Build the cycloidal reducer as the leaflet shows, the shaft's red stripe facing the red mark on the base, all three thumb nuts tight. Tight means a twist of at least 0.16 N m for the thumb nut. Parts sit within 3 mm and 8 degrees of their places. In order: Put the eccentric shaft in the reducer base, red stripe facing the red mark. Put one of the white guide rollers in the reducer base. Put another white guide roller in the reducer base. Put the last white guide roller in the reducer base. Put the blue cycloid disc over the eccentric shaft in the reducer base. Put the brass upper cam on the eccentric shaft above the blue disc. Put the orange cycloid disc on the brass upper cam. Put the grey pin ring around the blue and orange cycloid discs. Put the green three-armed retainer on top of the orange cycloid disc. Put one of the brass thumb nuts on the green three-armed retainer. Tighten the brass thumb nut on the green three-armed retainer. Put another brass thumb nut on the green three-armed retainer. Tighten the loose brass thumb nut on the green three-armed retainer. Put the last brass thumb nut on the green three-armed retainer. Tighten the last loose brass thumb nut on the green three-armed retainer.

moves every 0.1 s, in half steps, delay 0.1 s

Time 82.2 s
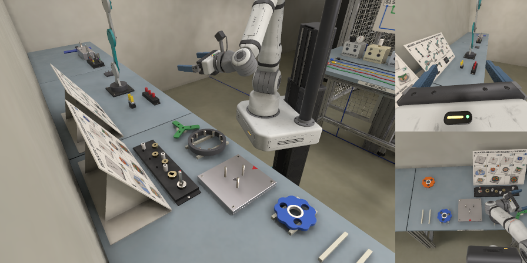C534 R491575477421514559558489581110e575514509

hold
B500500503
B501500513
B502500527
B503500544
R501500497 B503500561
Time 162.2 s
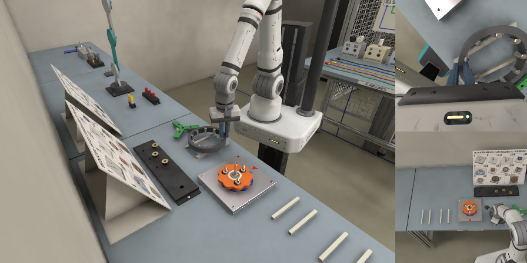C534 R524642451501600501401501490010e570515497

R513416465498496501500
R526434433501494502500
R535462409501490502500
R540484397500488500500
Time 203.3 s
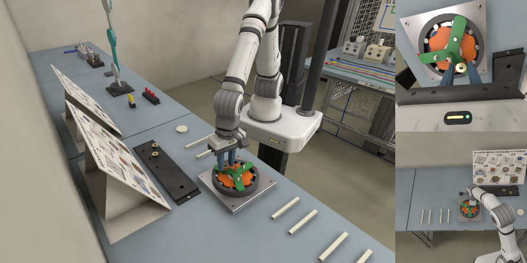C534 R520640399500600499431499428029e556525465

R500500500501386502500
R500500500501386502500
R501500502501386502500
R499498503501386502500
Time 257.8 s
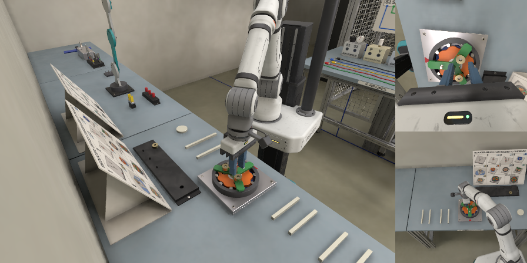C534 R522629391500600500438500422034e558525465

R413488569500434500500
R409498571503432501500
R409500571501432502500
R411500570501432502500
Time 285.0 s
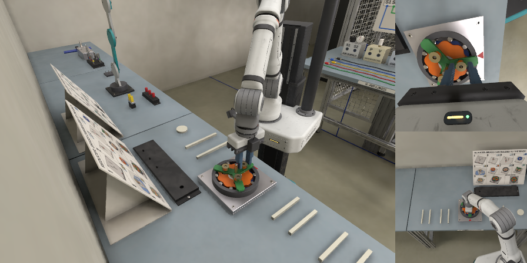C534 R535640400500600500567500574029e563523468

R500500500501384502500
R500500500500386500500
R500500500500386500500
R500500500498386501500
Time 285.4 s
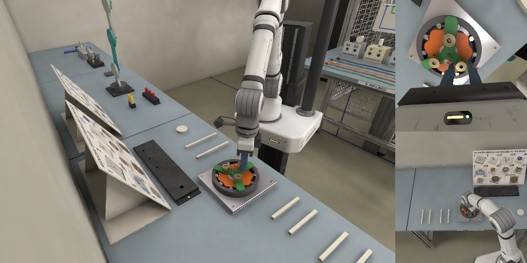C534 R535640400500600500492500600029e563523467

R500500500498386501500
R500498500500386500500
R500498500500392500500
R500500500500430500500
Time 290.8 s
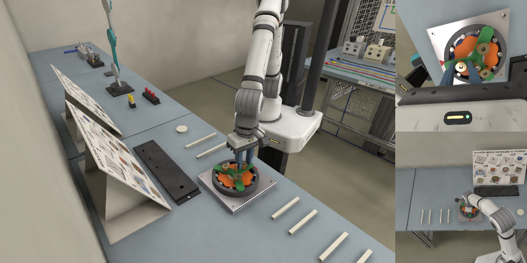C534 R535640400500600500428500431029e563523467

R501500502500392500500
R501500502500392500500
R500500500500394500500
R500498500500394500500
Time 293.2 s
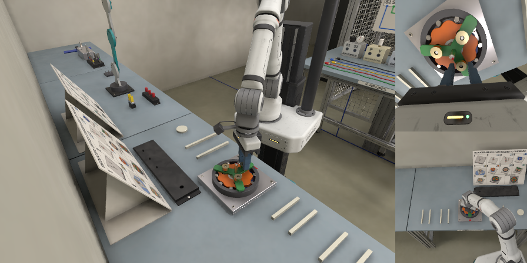C534 R535640400500600500480500598029e563523468

hold
hold
hold
R500498500500508500500
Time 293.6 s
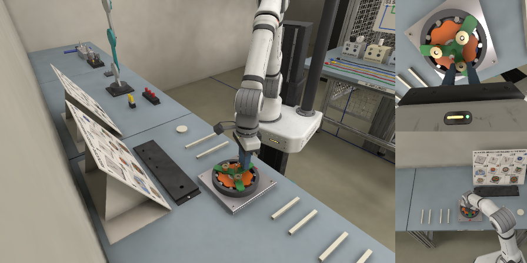C534 R535640400500600500480500598024e563523468

R500498500500544500500
R500498500500582500500
R500498500500600500500
R500498500500604500500
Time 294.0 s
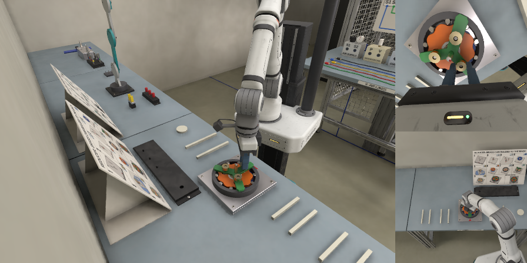C534 R535640400500600500519500598024e563523468

R500498500500606500500
R500498500500606500500
R500498500500606500500
R500498500499606498500
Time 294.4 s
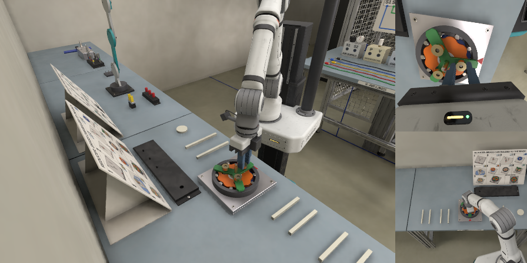C534 R535640400500600500586500551024e563523468

R501498502499606498500
R501498502500606500500
R501498502500606500500
R501498502499606498500
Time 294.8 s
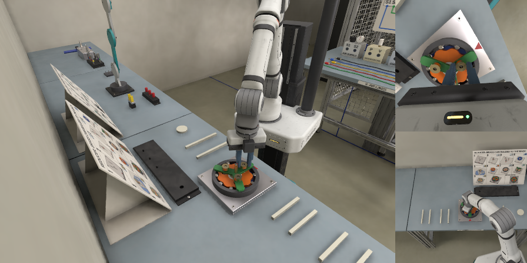C534 R535640400499600500599500487024e563523468

R501498502499606498500
R503498501499606498500
R503498501499606498500
R503498501499606498500
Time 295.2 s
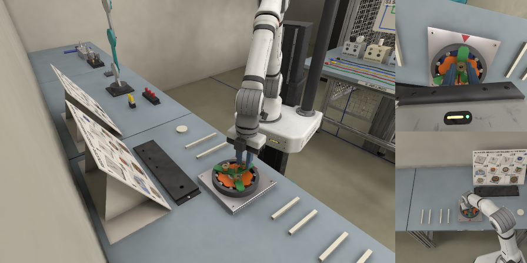C534 R535640400499600500563500422024e563523468

R503498501499606498500
R503498501499606498500
R502498499499608498500
R500498500499608498500
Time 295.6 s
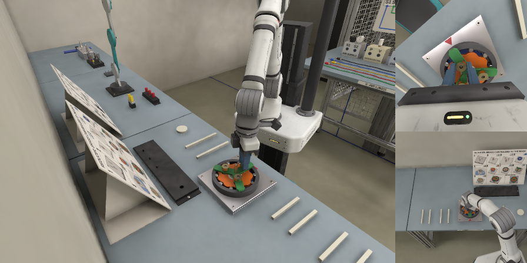C534 R535640400500600500493500400023e563523467

R500498500497608499500
R500498500500602500500
R500498500500566500500
R501500502500526500500
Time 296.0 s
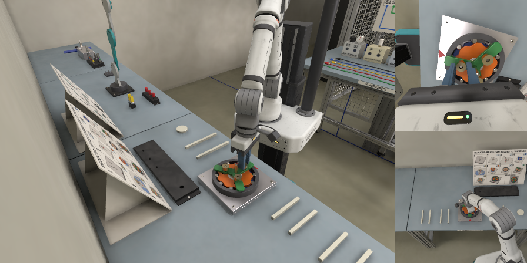C534 R535640400500600500430500429024e563523467

hold
R501500502500504500500
hold
R501500502500504500515
R501500502500504500507
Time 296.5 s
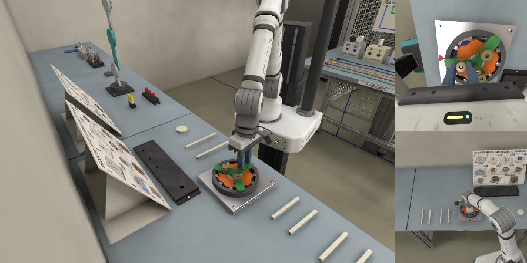C534 R535640400500600500427500432025e563523468

hold
hold
R499498498500500500500
hold
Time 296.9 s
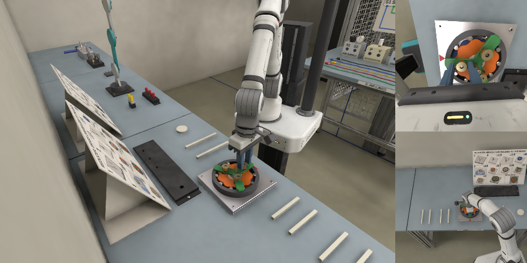C534 R535640400500600500426500433030e563523468

R500500500
hold
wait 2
R500474500
R500446500500500500530
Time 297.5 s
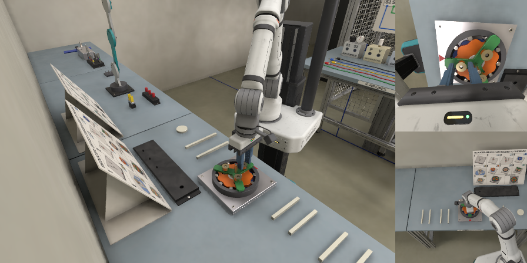C534 R535640400500600500426500433030e563522468

R502428504490502493500
R505430506482504484500
R507438510476504478500
R509446509474504477500
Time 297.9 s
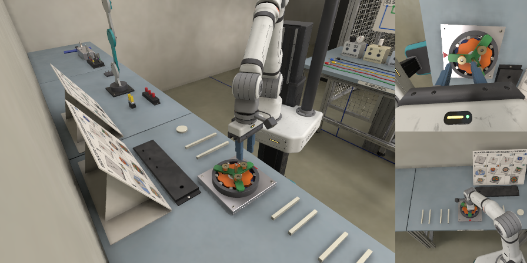C534 R536626401507599491425500434052e566518479

R508452507471506476500
R506452508471506476500
R506452508472506478500
R508452507472506478500
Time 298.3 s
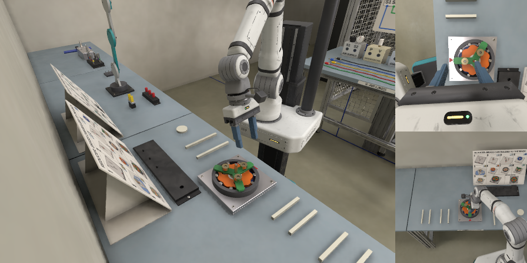C534 R537615403523593471422500437060e568516490

R508450507471506476500
R506450508471504476500
R504452509471504480500
R507460506474506481500
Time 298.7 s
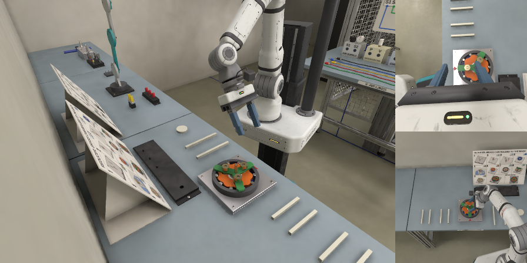C534 R539605404536580452420500440060e571515497

R511480495481504487500
R513502485489502492500
R509510487
hold
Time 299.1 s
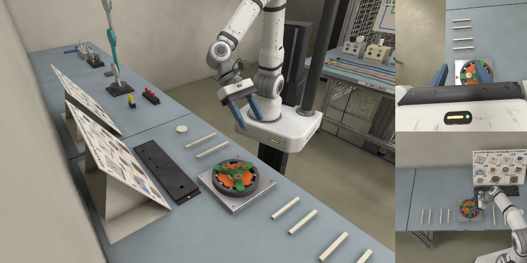C534 R541602403540571442418500443060e571515497

hold
hold
hold
hold
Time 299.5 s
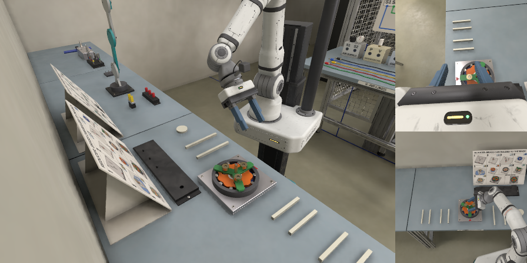C534 R541603403540571442418500443060e571515497

hold
hold
hold
hold
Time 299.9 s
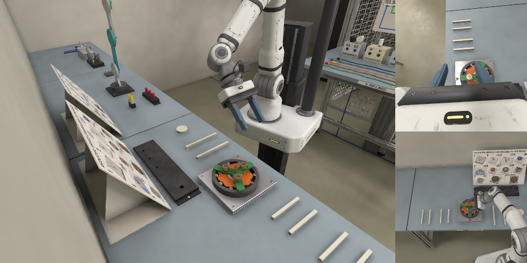C534 R541603403540571442418500443060e571515497

hold
hold
hold
hold
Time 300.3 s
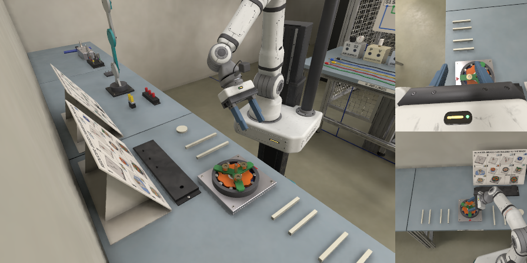C534 R541603403540571442418500443060e571515497

done
